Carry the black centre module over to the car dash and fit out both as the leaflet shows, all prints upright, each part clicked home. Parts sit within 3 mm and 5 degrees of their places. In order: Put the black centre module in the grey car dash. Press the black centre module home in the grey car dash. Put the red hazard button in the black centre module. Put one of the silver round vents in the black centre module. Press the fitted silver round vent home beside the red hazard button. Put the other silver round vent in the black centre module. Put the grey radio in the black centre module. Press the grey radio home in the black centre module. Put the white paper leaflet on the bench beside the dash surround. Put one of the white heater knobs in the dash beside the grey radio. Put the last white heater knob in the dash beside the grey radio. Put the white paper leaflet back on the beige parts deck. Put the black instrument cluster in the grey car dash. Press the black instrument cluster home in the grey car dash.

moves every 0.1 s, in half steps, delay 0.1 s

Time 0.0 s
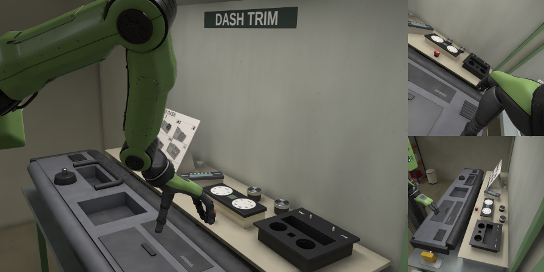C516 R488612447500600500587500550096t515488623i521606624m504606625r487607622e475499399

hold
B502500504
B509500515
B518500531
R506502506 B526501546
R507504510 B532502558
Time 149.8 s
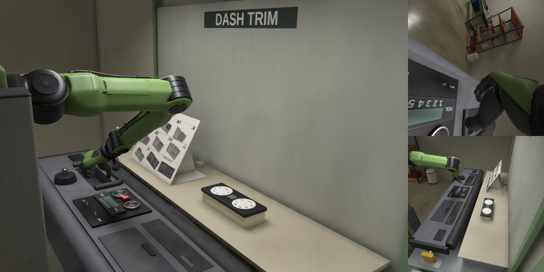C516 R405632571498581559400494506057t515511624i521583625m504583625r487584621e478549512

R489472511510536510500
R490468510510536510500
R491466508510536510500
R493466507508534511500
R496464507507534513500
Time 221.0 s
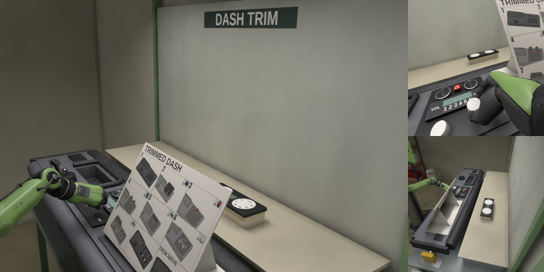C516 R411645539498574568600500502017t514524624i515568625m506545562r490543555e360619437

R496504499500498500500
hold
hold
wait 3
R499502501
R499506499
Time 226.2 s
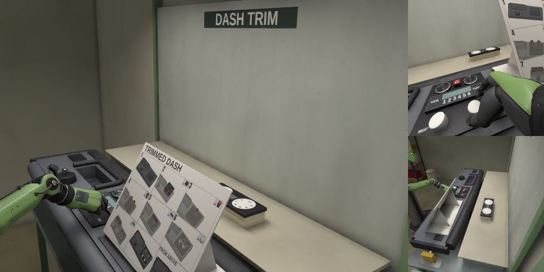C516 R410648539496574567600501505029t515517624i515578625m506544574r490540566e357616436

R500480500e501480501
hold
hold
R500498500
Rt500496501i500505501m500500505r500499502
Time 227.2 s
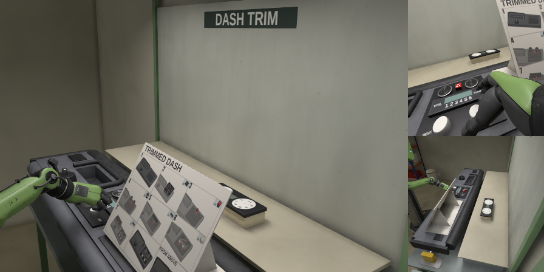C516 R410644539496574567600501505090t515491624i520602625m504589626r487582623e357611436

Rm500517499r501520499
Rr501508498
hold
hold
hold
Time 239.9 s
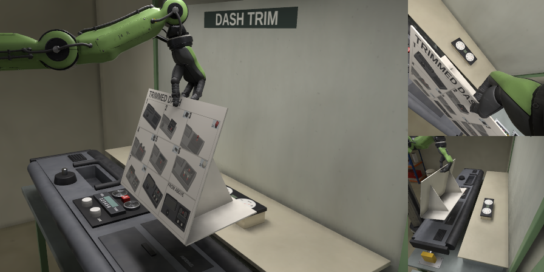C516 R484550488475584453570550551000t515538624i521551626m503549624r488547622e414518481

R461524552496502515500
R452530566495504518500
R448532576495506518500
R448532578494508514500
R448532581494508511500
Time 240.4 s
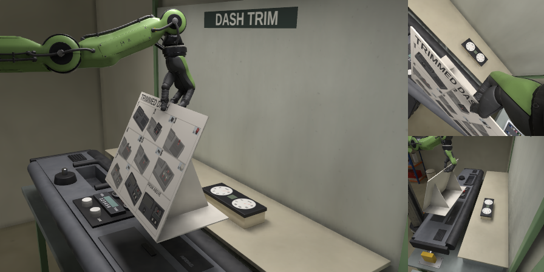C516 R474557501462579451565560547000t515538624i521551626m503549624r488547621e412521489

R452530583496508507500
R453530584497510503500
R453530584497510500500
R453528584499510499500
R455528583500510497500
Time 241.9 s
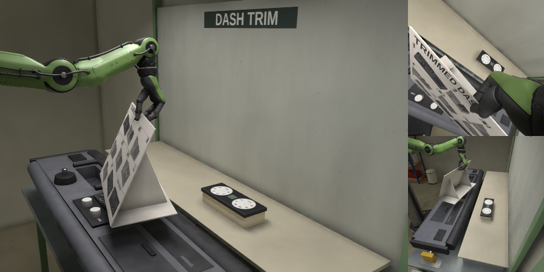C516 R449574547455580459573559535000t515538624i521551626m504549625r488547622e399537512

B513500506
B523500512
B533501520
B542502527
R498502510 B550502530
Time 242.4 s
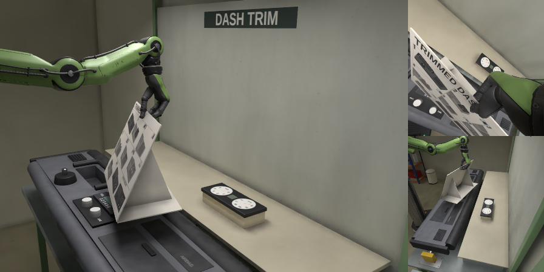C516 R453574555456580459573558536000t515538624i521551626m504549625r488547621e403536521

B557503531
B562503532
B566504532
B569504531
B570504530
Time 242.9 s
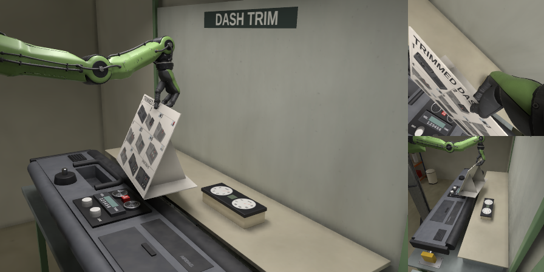C516 R460574604461580454568559544000t515538624i521551626m504549625r488547622e415537569

B569504528
R497496500 B567504526
R497494497500500500500 B564503523
B559503520
B553503518
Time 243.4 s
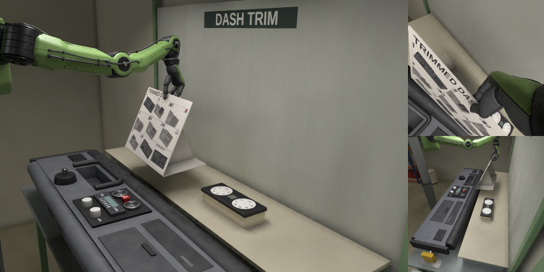C516 R462574654466580450563559550000t515538624i521551626m504549625r488547622e421537612

B546502515
R497496494 B537502510
B528502508
B518502504
B509501500
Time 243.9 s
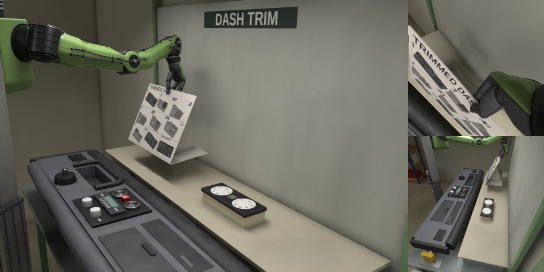C516 R461574682469580448560559554000t515538624i521551626m504549625r488547622e423537635

hold
hold
hold
hold
hold
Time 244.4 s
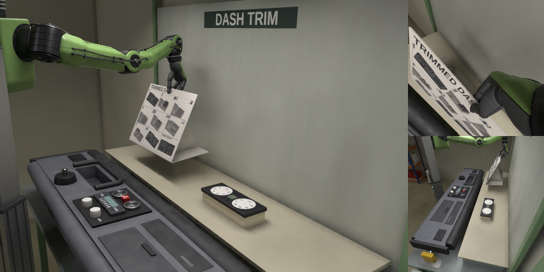C516 R462574681468580449561559554000t515538624i521551626m504549625r488547622e424537635

hold
hold
hold
hold
R499498501
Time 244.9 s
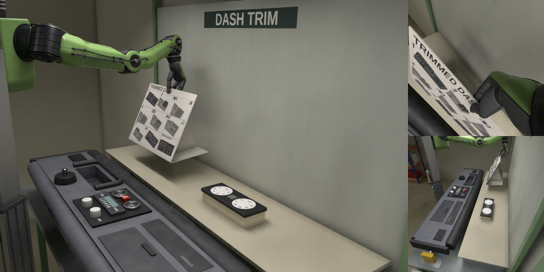C516 R462574682468580449561559554000t515538624i521551626m504549625r488547622e423537635

R499504501e500506500
R499518499e500520500
R499534499e500536500
R499546499e500544500
R499554499e499550499
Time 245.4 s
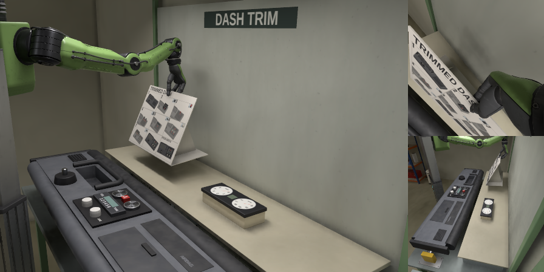C516 R462578683469580449561558554000t515538624i521551626m504549625r488547622e423540635

R499550499e500548500
R499546499e500546500
R499540499e500544500
R499540499e500544500
R499532499e500542500
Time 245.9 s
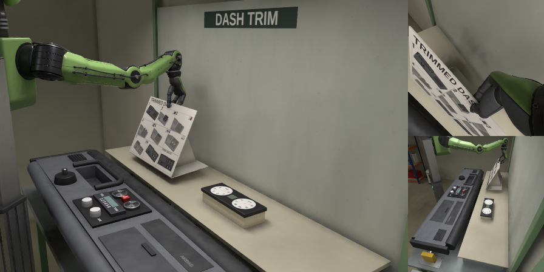C516 R462593683469580449561559554000t515538624i521551626m504549625r488547622e423556635

R499520499e500528500
hold
Rt500537479i497474486
hold
hold
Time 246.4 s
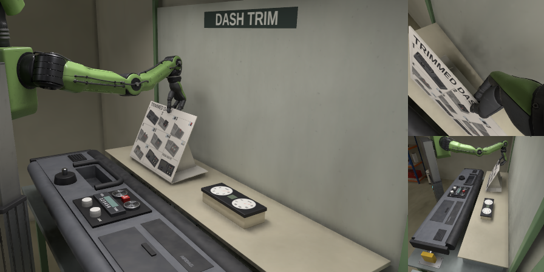C516 R462597683468580449561558554000t515538624i521551626m504549625r488547622e423559635

hold
hold
R499500499
R499502499
R499504499e500508500
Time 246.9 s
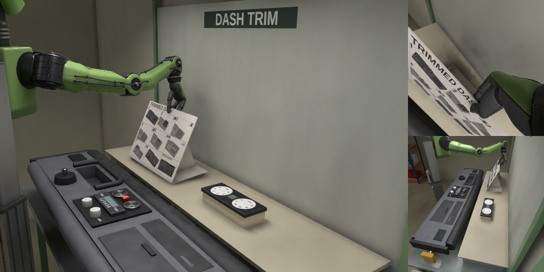C516 R462597683468580449561558554000t515538624i521551626m504549625r488547622e423559635

R499506499e500512500
R499506499
R499504499
R499506499e500506500
Re500510500
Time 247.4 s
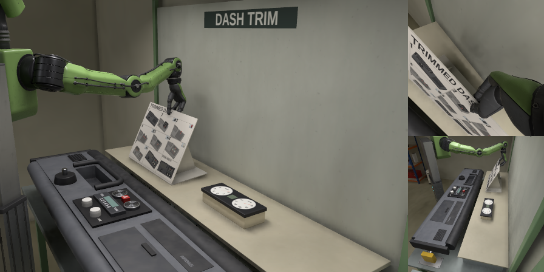C516 R462599682468580449561559554000t515538624i521551626m504549625r488547622e423562635

R499502499
R500500500
hold
hold
R503498503501500501500
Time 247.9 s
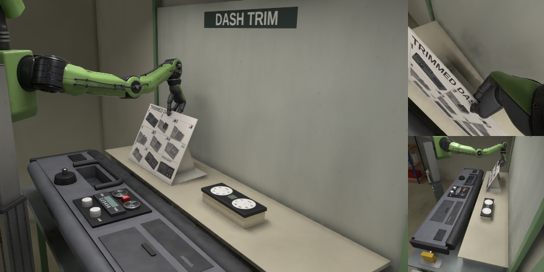C516 R462600682468580449561559554000t515538624i521551626m504549625r488547622e423562635

R506500506
R510500507503500500500
R513502507504500499500
R513502507506500500500
R510502507
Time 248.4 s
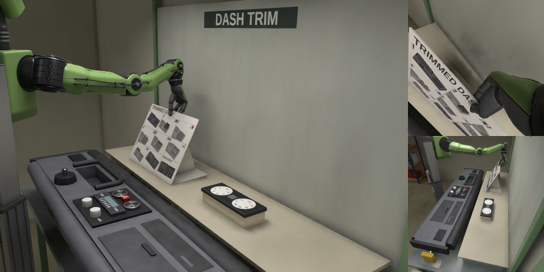C516 R464601684468581451561557555000t515538624i521551626m504549625r488547622e424558635

R507500507504500499500
R504500504
hold
R500500500m501495498
hold
hold
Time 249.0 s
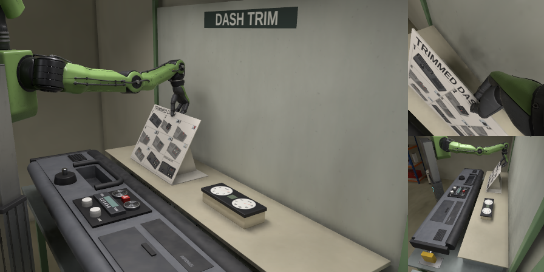C516 R466601685469582452561556557000t515538624i521551626m504550625r488547622e424557635

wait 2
Rt499520492i498487494m500498499r500498499
Rt499500500i500499500m500499500r500499500
Rt500499500i500501500m500501500r500502500
Rt500498500i501502500m500503500r500503500
Rt500497499i500504500m500504499r500505500
Rt500493500i500511500m500511501r501507499
Rt500486500i500519499m500517500r500518500
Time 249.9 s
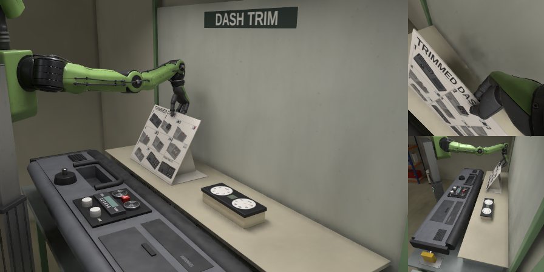C516 R466601685469582453561556557005t515535624i521555626m504553625r487551622e424556635

Rt500480500i500523499m500521500r500521501
Rt500477500i500523499m500520500r500529500
Rt500486500i500514500m500517500
Rt500493500
hold
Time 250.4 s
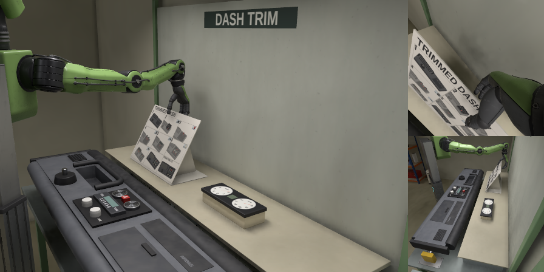C516 R466601685469582453561556557058t515510625i521584625m504581626r488583622e424556635

hold
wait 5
R500502500
hold
hold
hold
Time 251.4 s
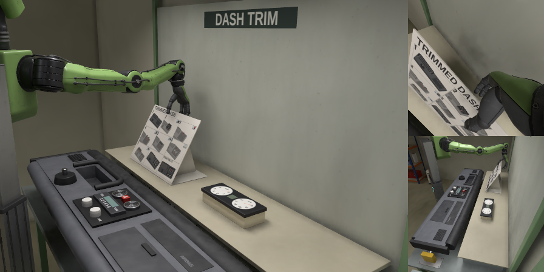C516 R466602685469582453561556557062t515508624i521585625m504585625r488586621e424556635

R500494500
R500484500e500484500
R500468500e500468500
R499454501e500454500
R499446501e500450500
R500442500e500450500
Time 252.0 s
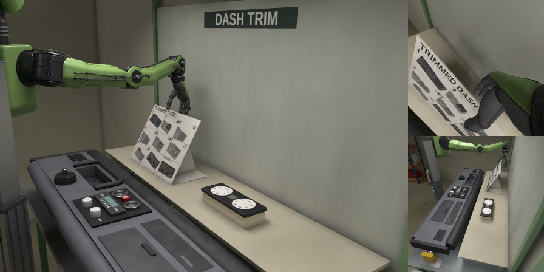C516 R466594685469582453561556557062t515508624i521585625m504586625r488586621e424548636

R500446500e500452500
R500452500e500454500
R500456500e500454500
R499462501e500456500
R499478501e499468501
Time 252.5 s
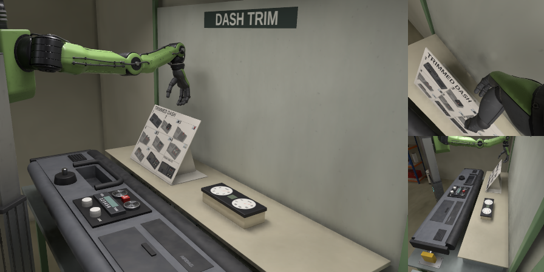C516 R466581685469582453561556557062t515508624i521585625m504586625r488586621e424538635

Re501486501
R500500500
hold
hold
hold
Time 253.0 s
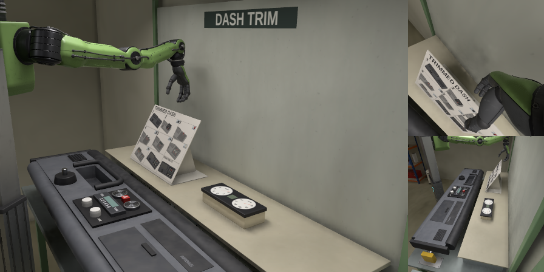C516 R466579685469582453561556557062t515508624i521585625m504586625r488586621e424533635

Rt500499500i500502500
Rt500490500i500513498m500507499r500502500
Rt499475496i500528491m500522495r500514498
Rt499465489i500535486m500533490r500530492
R500500500t499468484i500530485m500531488r500534488
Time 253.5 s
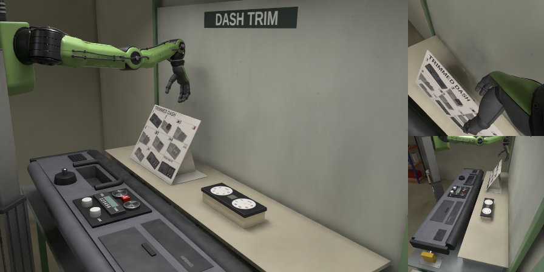C516 R466578685469582453561556557096t514491623i521606621m504600623r488595620e424533635

Rt499480486i500518489m500524487r500529486
Rt501491492
Rr500508494
Rt501498497r500503498
R506500494500502497500t501506505i500492507m500492507r500492507
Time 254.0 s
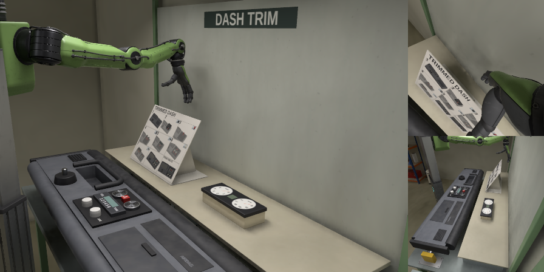C516 R466579685469582453561556557096t514465608i521630607m504630608r488630605e424533635

R520502483500508494500t500513510i500488510m500488510r500488510
R537506469502516490500t500511509i500487510m500488510r500487510
R553506457503522483500t500508506i500494505m500495504r500494504
R560510447505524476500t500504502i500495503m500495503r500495503
R563510442505524473500t500503502i500498501m500499501
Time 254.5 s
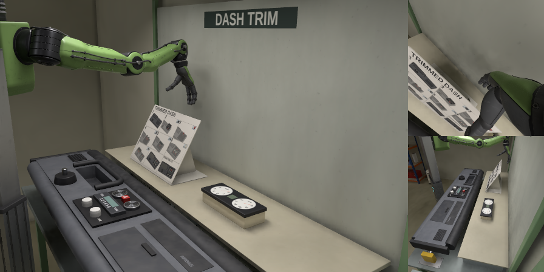C516 R473580680471585457571550550096t515476617i521617618m504618619r488618615e427540631

R560512439506522472500t500500499i500493503m500496502
R558514439506520469500t500494496i500499501m500498501
R555516439506518466500t500499499
R555518436506514466500t500508503i500497501m500497501
R553520434505512465500t501522507i499489503m500494501
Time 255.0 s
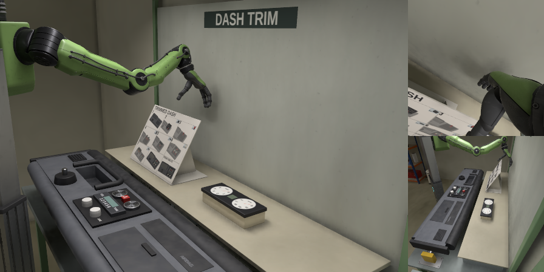C516 R492584663491594467591521535096t515477617i521614620m504614621r488615617e435558610

R552522436505508465500t500501501i500501500m500501500
R551524434503504463500t500493497i500505498
R551528431502500462500t500490497
R552534427502496462500
R553542426502490462500
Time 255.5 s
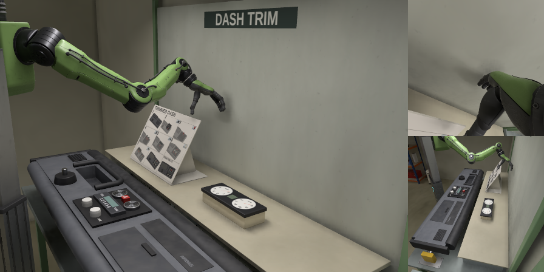C516 R506590647518594470595491531096t515480618i521613620m504614621r488615617e439566591

R555546424502484465500
R554550423502480470500
R552552422502476476500
R549554422502472484500
R545550423502470493500
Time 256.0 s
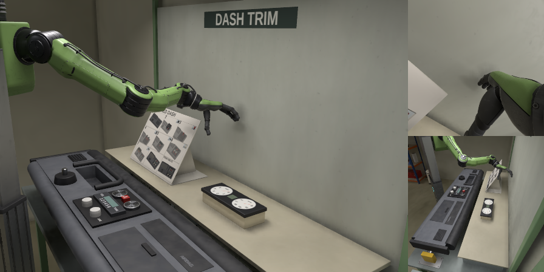C516 R523603624551584479580463546096t515480619i521614619m504615621r488615617e445557555

R539546423501468501500
R532540424501470510500
R527536424501474518500
R520530423501478524500
R515522421500482528500
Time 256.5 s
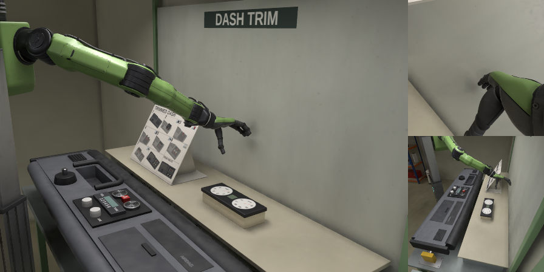C516 R532613606550586493568466564096t515480619i521614619m504615621r488615617e448542547

R508516420501488533500
R503508417499492537500
R496502415498498538500
R491494416498504538500
R486490419498508538500
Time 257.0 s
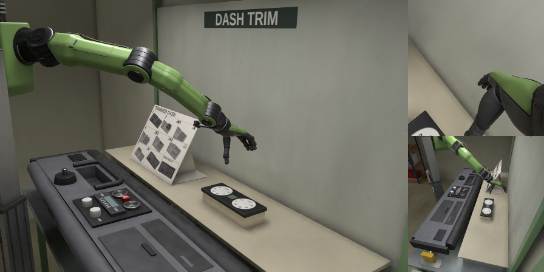C516 R533618584523597497569486571096t515480619i521614619m504615621r488615617e451531548

R481486423497510534500
R483486433495512530500
R484488449497512523500
R489490469497508514500
R495494486
